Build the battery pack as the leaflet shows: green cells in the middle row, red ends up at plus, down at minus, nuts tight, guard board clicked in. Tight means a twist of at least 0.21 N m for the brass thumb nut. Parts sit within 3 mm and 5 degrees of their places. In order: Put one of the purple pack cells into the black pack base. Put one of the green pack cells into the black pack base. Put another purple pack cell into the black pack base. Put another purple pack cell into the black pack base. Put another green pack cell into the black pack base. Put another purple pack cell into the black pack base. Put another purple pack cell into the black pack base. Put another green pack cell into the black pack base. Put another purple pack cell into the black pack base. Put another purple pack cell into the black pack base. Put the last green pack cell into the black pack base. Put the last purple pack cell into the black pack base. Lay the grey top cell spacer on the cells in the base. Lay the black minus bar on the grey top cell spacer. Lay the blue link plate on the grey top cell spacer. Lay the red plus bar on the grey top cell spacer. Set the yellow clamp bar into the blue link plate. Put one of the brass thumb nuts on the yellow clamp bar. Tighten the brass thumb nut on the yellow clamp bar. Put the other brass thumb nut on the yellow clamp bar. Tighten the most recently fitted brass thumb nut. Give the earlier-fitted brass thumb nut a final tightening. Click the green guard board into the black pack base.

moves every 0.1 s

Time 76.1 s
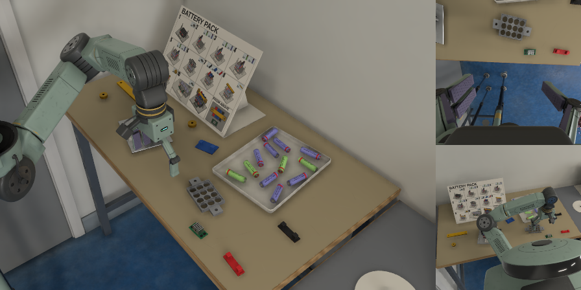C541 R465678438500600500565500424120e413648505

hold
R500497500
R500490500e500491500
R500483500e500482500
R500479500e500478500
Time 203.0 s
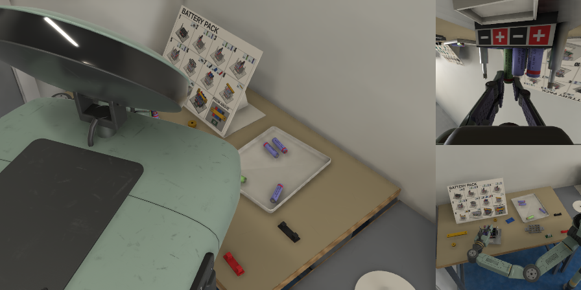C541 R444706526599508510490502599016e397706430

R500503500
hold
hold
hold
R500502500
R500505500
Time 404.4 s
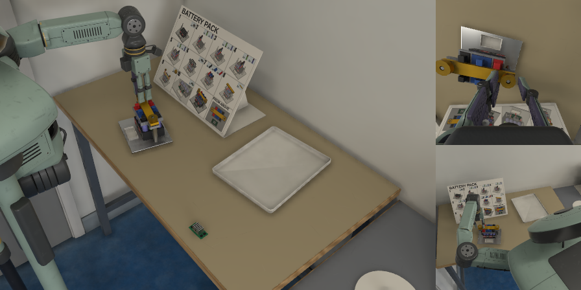C541 R439702542500600500432500573038e359643501

R499500500500440500500e499502500
R500499500501441500500
R500500500501440500500e498503500
R500500499500441500500e499502500
R500501500500441500500
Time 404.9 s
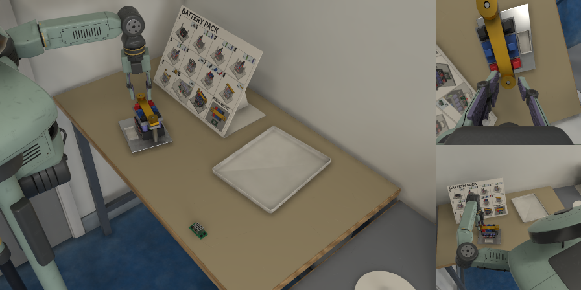C541 R439702542500600500404500472038e359643501

R500500500500441500500e500502501
R501499500500441500500
R501500500500441500500e500504502
R500500500500440500500e500502501
R500501499500445500500
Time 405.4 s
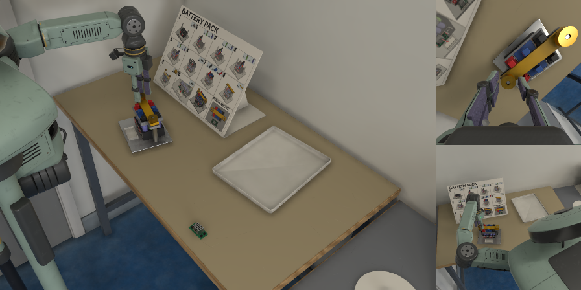C541 R439702542500600500480500402038e359643501

R500500500500454500500
R501500500501468500500
R500500500500486500500
hold
R500500500500500500500
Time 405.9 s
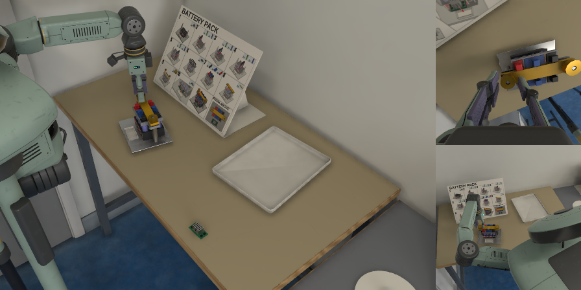C541 R439702542500600500518500402038e360639500

hold
hold
R500500500500500500462
hold
hold
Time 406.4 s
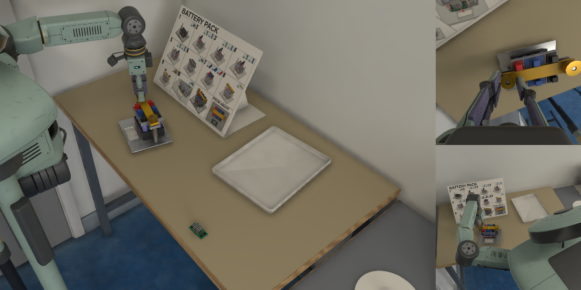C541 R439702542500600500518500402029e360639500

hold
hold
hold
R500500499500508500500
R500500499500523500500
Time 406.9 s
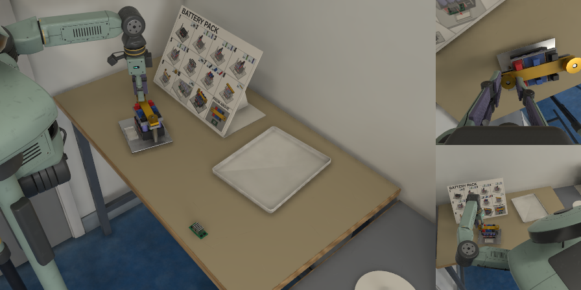C541 R439702542500600500509500400028e360639500

R500500499499539500500e498515505
R499500499499551500500
R499500500499558500500
R499500500500560500500
R500500500500559500500
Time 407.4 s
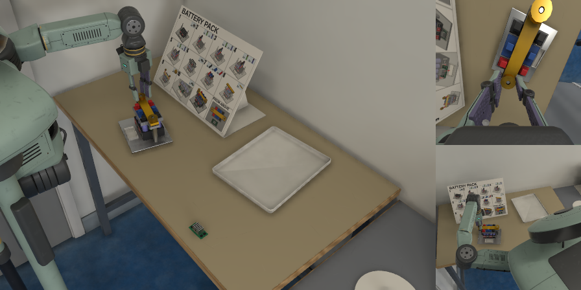C541 R439702542500600500422500437028e358646502

R500500501500560500500
R500500501500559500500
R500500501500560500500
R500500502500560500500e501514504
R500500502500560500500
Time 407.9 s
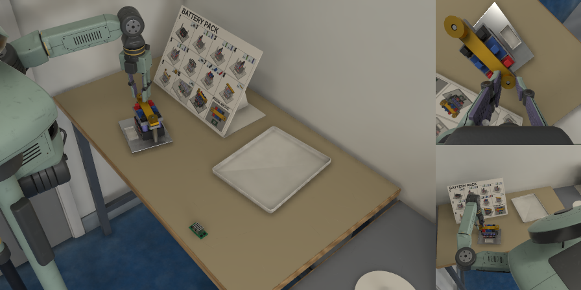C541 R439702542500600500408500540028e358653504

R501500502500560500500
R501500502500559500500
R501500502500560500500e502495500
R501500501500560499500
R502500501500560499500
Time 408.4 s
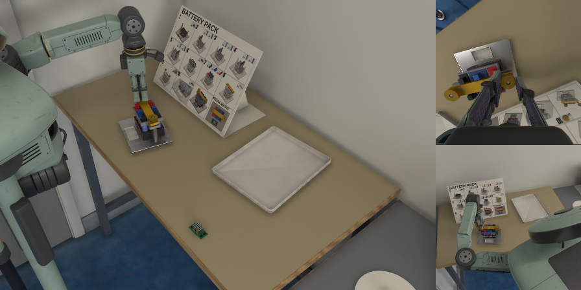C541 R439702542499600500495500600028e359655504

R502500501500559500500e501503501
R502500501500559500500e500495499
R502500500500559499500
R501500500499559499500
R501500500499559500500e500500500
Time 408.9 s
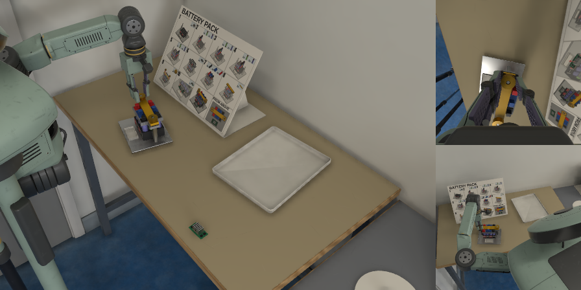C541 R439703543500600500586500550028e359657505

R501500500500558500500e500491498
R501500499500560500500
R501500499500560500500
R501500500499560500500
R501500500499554500500
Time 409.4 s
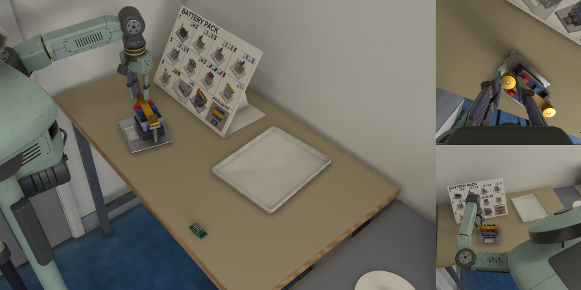C541 R439703542499600500584500446028e359658505

R501500499500547500500
R500500499500532500514
R500500499500515500510
hold
hold
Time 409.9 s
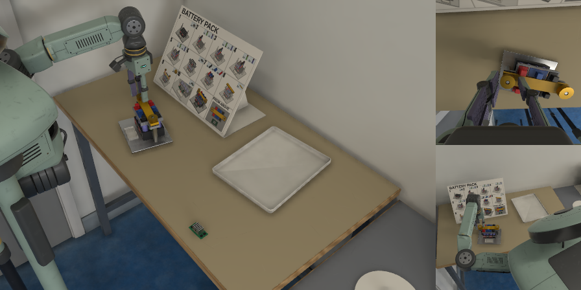C541 R439703542499600500559500419038e359660505

R500500501500500500500
hold
R500500500500492500500
R500500500500477500500
R500500500500461500500
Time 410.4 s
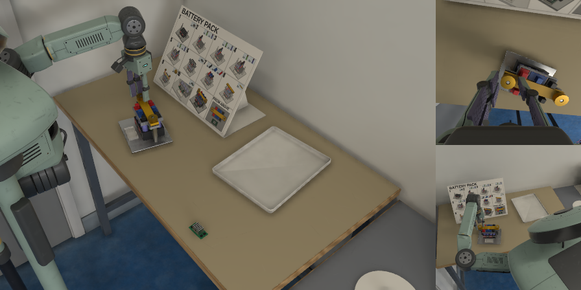C541 R439703542499600500581500441038e359658505

R500500500500450500500
R500500500501443500500
R500499501501441500500
R500499500500441500500
R500499500500441500500
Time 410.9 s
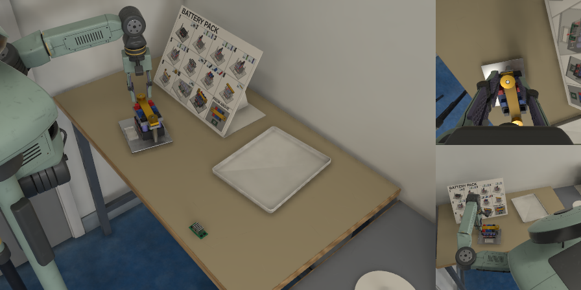C541 R439702542499600500594501533038e359654504

R500500501500441500500
R499500501501441500500
R499500500501439500500
R500499500501441499500
R500500500500441499500
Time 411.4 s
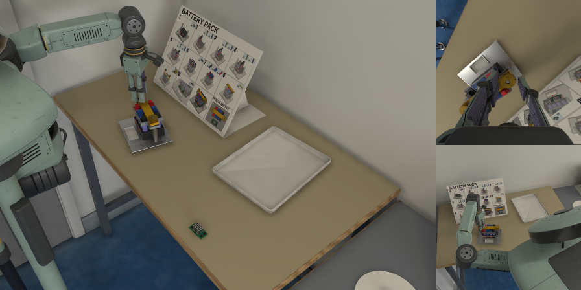C541 R439702543500600500514500599038e359647502

R500500500500441500500
R500500500500440500500
R500499500500441500500e500497499
R499500500500441500500
R499501500500440500500e499498499
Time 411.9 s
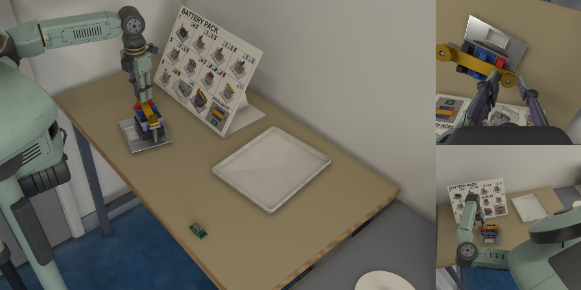C541 R439702543500600500418500557038e359642501

R500500499501441500500e499502500
R500500499501441500500
R500500500500440500500e499501500
R500499500500440500500e500502501
R500500499500442500500e500499500
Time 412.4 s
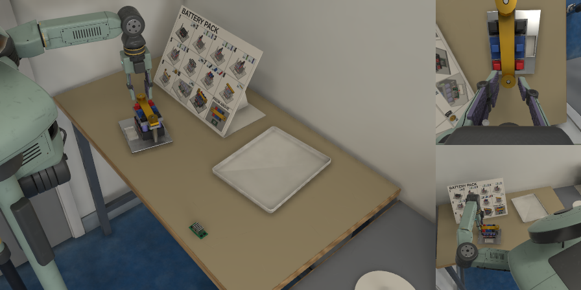C541 R439702542500600500412500453038e359643501

R500500499500441500500e500501500
R500500499500441500500
R500501500500440500500e502491497
R501500500500446500500
R501500500500454500500
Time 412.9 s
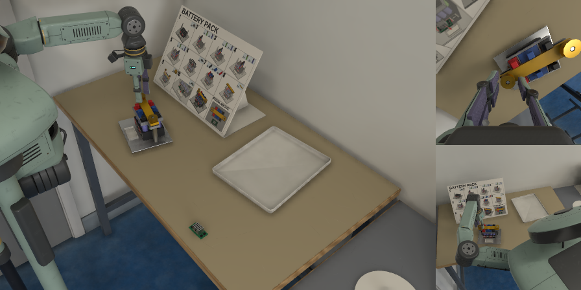C541 R439702542500600500496500400038e360639500

R500500500500469500500
R500500500500485500500
R500500500
hold
hold
R500500500500500500462
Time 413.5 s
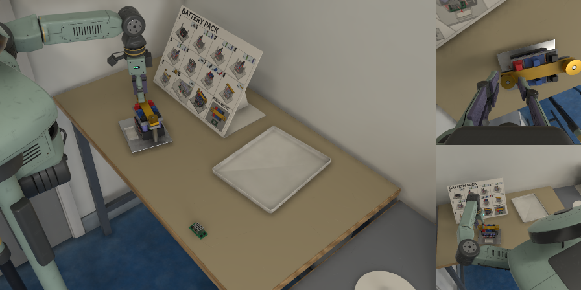C541 R439702542500600500517500401038e360636499

hold
hold
hold
hold
hold
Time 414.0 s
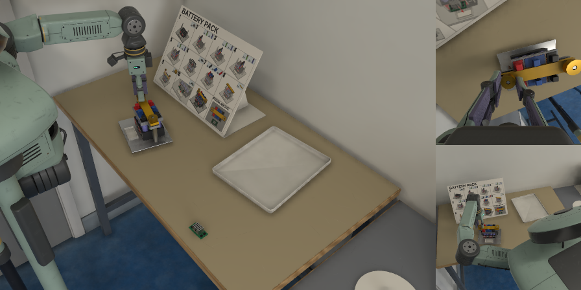C541 R439702542500600500517500401028e360636499

R500500499500508500500
R500500499500522500500
R500499499500538500500
R500499499500551500500
R500499500500558500500e496519506
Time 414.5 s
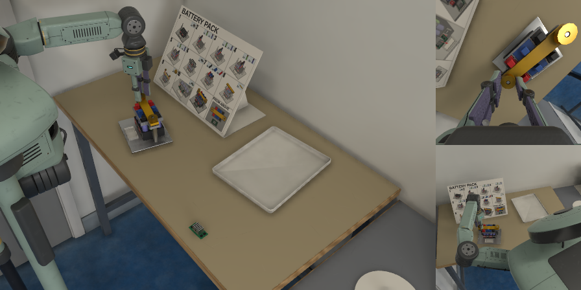C541 R439702542500600500457500410028e359640500

R500499500500560500500
R500499500499559500500
R500499500499559500500
R500499501499560500500
R500499501500560500500
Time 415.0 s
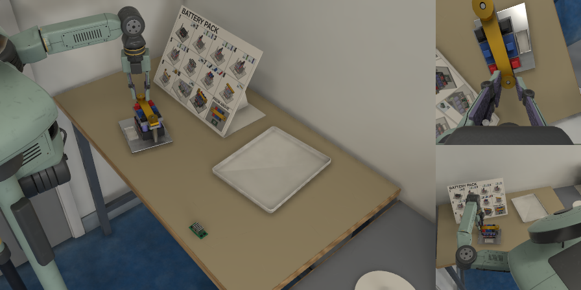C541 R439703542500600500400500497028e358649503

R500499501500559500500
R500499501500560500500
R500499501500560500500
R500499501500560500500
R501499501500560500500
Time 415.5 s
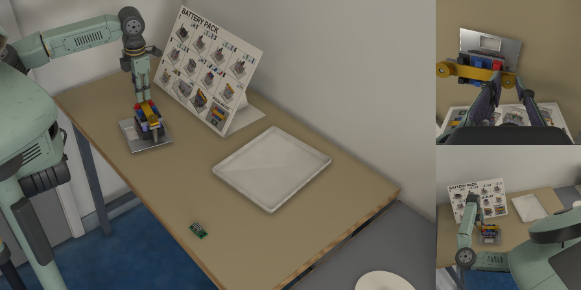C541 R439703542499600500452500588028e358655504

R501499501499560500500e500500500
R501499501499560500500
R501499501500559499500
R501499500500559499500
R500500501500561500500e501493499
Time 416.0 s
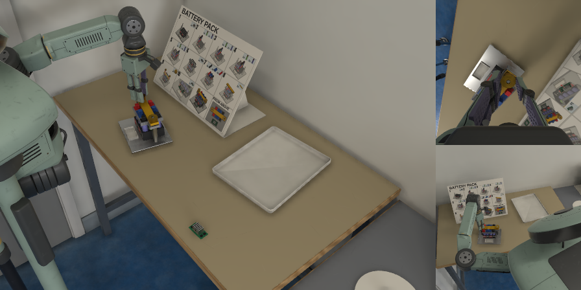C541 R439703542500600500555500583029e359658505

R501500501500560500500
R501500500500561500500
R501500500500560500500
R501500500499560500500e500495499
R501500500499561500500e500490498
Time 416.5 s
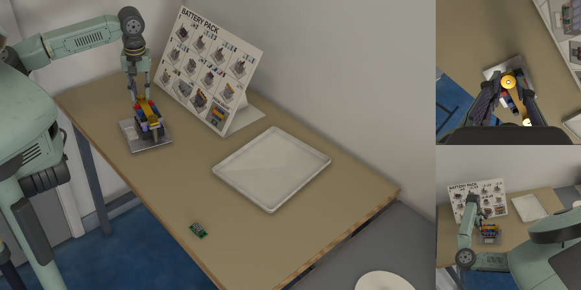C541 R439702542500600500599500487028e359657505

R501500500500560500500
R500501500500554500500
R501501499500546499500
R501501500500532500515
R500501499500516500509
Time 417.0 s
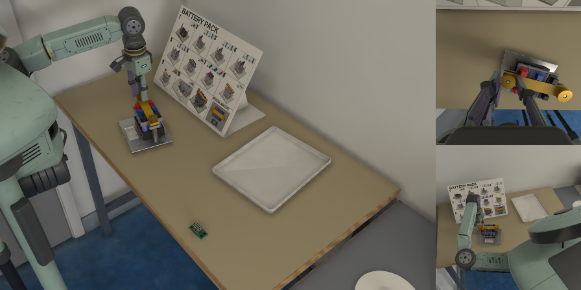C541 R439703542500600500560500420031e359658505

hold
R500500500
R500500500500493500500
R500500501500482500500
R500499501500469500500
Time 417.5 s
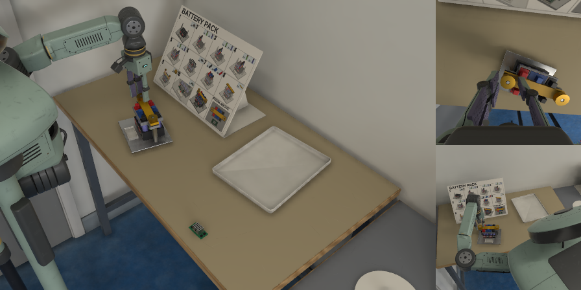C541 R439703542500600500573500432038e359658505

R500499501500457500500
R500499500500450500500
R500500500500447500500
R500500500500448500500
R500500501500448500500
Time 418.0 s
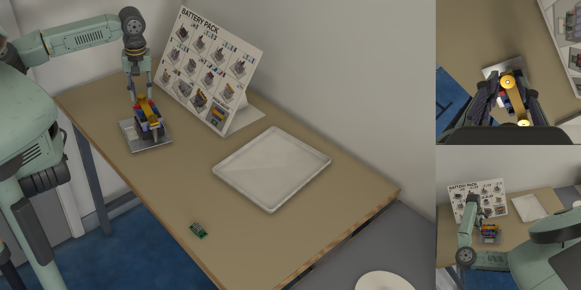C541 R439703542499600500599501517038e359653504

R499499501500453500500
R500499500500461500500
R500500500500474500500
R500500500
hold
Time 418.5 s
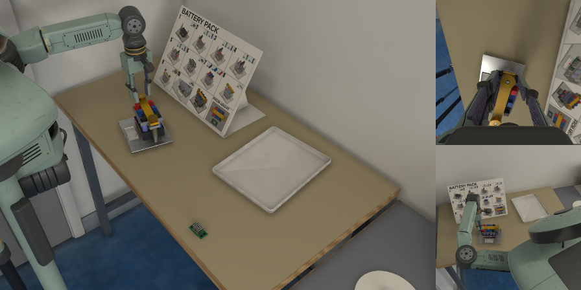C541 R439702543499600500578501562038e359650503

R500500500500500500500
hold
hold
R500500500500500500462
hold
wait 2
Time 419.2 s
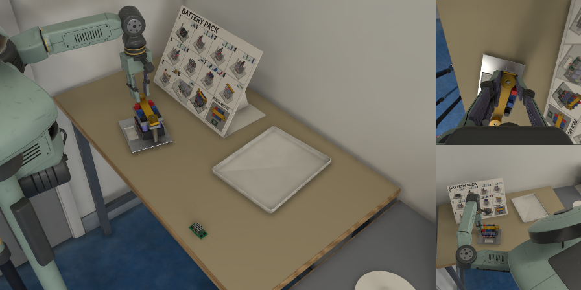C541 R439702543499600500578501562028e359650503

hold
hold
R501500500500508500500
R501500500500522500500
R501500500500537500500
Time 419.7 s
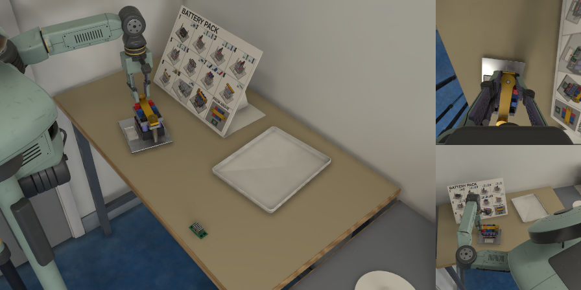C541 R439702542499600499593501537028e359651504

R501500500500551499500
R501500500500553499500
R500500499500545500500
R500500500500532500500
R500500500500515500500
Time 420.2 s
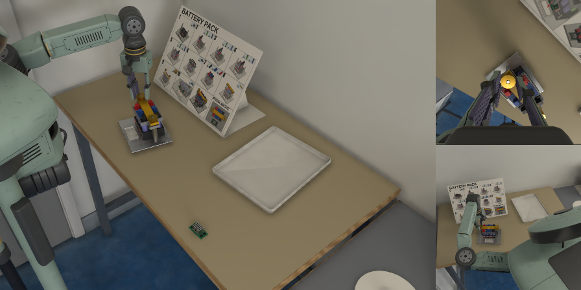C541 R439702542499600500596501473028e359655504

hold
R500500499500501500500
hold
R500500499500505500500
R500500500500511500500
R500500500500516500500
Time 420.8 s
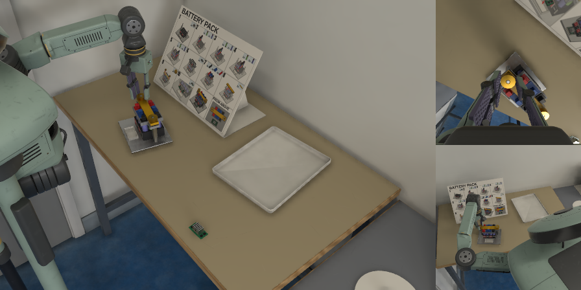C541 R439702542500600500593500463028e359656504

R500500500500518500500
R500500500500514500500
R501500500500508500500
hold
hold
